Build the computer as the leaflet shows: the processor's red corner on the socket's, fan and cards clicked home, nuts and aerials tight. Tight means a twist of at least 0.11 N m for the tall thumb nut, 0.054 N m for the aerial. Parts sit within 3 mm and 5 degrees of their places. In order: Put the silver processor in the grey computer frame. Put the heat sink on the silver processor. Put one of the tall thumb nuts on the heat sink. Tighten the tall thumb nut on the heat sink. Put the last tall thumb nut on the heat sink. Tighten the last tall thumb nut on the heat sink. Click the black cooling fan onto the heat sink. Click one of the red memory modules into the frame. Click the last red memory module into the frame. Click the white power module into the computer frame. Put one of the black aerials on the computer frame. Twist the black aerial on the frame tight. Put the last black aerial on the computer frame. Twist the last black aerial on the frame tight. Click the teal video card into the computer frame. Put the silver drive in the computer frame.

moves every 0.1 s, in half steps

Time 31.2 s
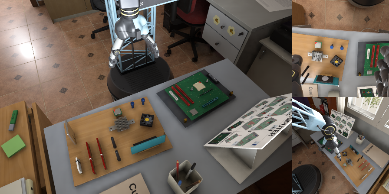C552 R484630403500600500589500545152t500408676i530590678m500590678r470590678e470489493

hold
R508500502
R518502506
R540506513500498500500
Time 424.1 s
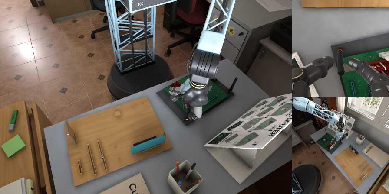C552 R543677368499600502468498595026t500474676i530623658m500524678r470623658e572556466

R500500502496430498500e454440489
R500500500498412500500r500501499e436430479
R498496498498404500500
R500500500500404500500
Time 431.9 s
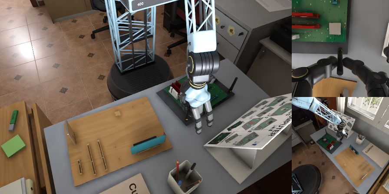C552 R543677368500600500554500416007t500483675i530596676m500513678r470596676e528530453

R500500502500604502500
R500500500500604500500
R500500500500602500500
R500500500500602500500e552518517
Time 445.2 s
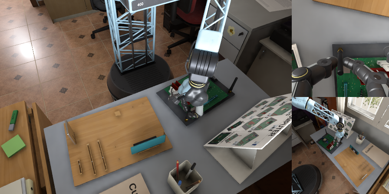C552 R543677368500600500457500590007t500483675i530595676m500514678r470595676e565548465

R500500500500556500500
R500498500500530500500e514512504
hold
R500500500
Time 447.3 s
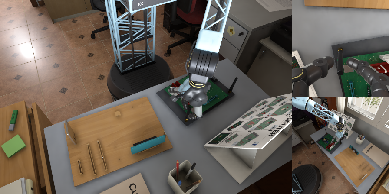C552 R543677368500600500459500591025t500475675i530624658m500523678r470624658e566549465

R500498500500414500500
R500498502500408500500
R498500500500408500500e472478491
R500500500500406500500
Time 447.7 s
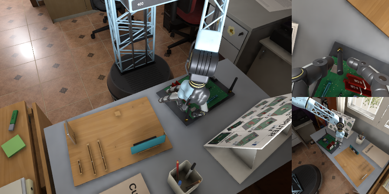C552 R543677368500600500413500550025t500475675i530624657m500523678r470625657e560543463

R500500500500404500500
R500498500500404500500
R498500500500402500500
R500500500500402500500
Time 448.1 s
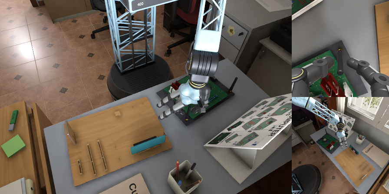C552 R542677368500600500402500483025t500475675i530624657m500523678r470625657e553539461

R500498500500400500500
R500498502500400500500e462480487
R500498500500398498500
R500500500502398500500
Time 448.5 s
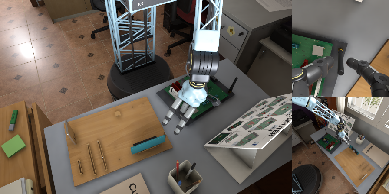C552 R543677368500600500438500422025t500475675i530624657m500523678r470625657e544534458

R498500498500398500500
R502500500500398500500
R500498500500400500500
R498500500502400500500
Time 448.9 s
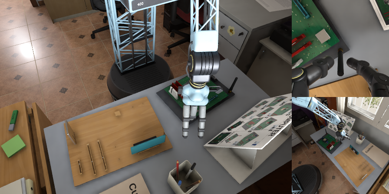C552 R543677368500600500497500400025t500475675i530624657m500523678r470625657e535531455

R498500500502398500500e456492485
R498500500500394498500
R500498502500392498500
R500500500500394500500
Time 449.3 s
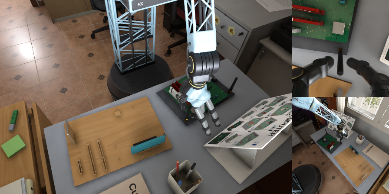C552 R542677368500600500565500424025t500475675i530624657m500523678r470625657e524529452

R500500500500408500500
R500500500500430500500
R498498500500458500500
hold
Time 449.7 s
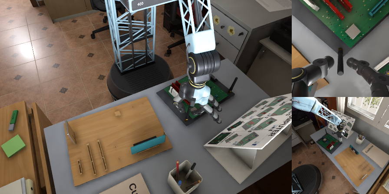C552 R542677368500600500597500476025t500475675i530624657m500523678r470625657e517529450

hold
hold
Rt500501500m500498500
Rt500504500m500496500
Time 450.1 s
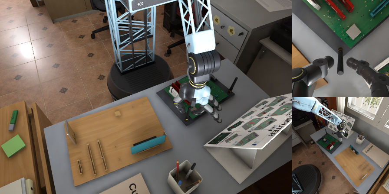C552 R542677368500600500597500477024t500475675i530624657m500523678r470625657e517529450

Rm500496500
Rt500504500m500496500
Rt500504500m500496500
Rt500504500m500496500
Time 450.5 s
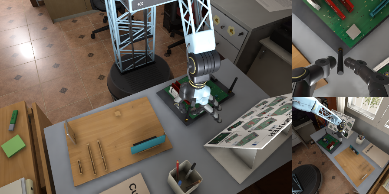C552 R542677368500600500597500477014t500480675i530624657m500518678r470625657e517529450

Rt500504500m500495500
Rt500504500m500495500
Rt500504500m500499500
R500502500t500504499i500499501m500493497r500499501
Rt500511495i500494505m500481491r500494505
Rt500517492i500493506m500470485r500493506
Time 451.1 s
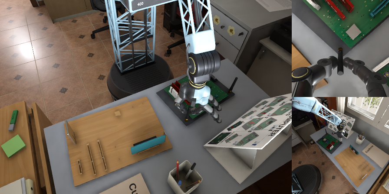C552 R542677368500600500597500477007t500484675i530622659m500514678r470623658e517529449

Rt500518491i500492506m500470484r500492506
Rt500519492i500492506r500492506
Rt500518491i500492506r500492506
Ri500492505r500492505
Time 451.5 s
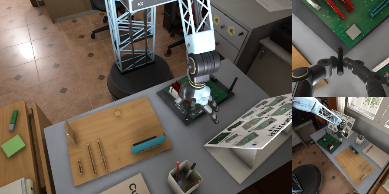C552 R543677368500600500597500477005t500484675i530612667m500513677r470613666e517529449

Ri500492505r500492505
Ri500492505r500492505
Ri500492505r500492505
Ri500492504r500492504
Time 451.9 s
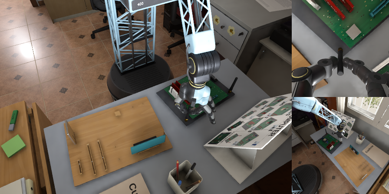C552 R542677368500600500597500477005t500485675i530604672m500513677r470605671e517529449

Rr500492504
hold
Ri500497501r500496502
R500498500500502500500
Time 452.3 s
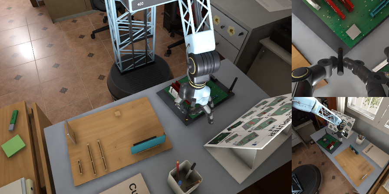C552 R543677368500600500597500477005t500485675i530596676m500513677r470595676e517529449

R500498500500512500500
R500498502500522500500
R500498502500534500500
R500498500500540500500
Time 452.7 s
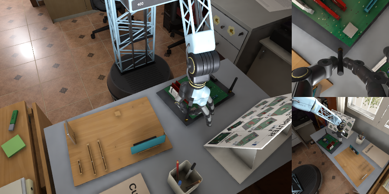C552 R542677368500600500593500464005t500485675i530595676m500513677r470595676e519529450

R500498500500542500500
R500498500500538500500e526502509
R500498502500534500500
R500498502500530502500
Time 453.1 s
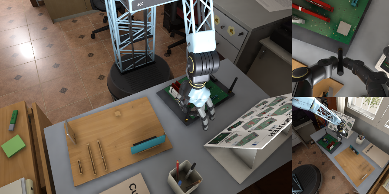C552 R542677368500600500578500438005t500485675i530595676m500513677r470595676e523529452

R500500502500526500500
R500500502500522500500
R500498502500518500500
R500498500502514500500
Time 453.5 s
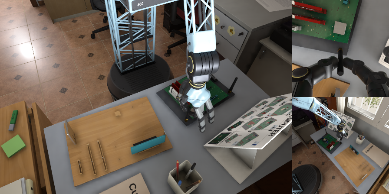C552 R542677368500600500568500427005t500485675i530595676m500513677r470595676e525530452

hold
hold
R500498502
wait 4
Rt500517492m500472486
Rt500508497m500486495
Rt500499500m500499500
Rm500501500
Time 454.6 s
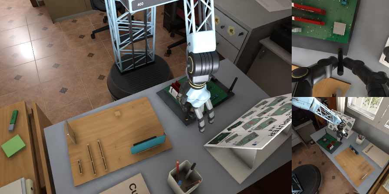C552 R543677368501600500567500426007t500484675i530595676m500514678r470595676e526530452

hold
Rt500500499m500500499
Rt500499499m500501499
Rt500494500i500504498m500505500r500504498
Rt500488501i500515492m500510500r500516491
R500500500t500491501i500520489r500517491
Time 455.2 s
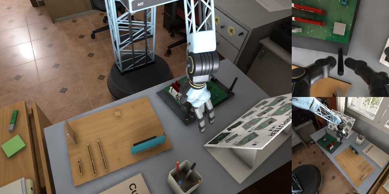C552 R542677368500600500567500426019t500478675i530600673m500520678r470600674e526530452

Ri500519488r500516490
Ri500514490m500502500r500514490
Ri500510492r500512491
R500498500r500508493
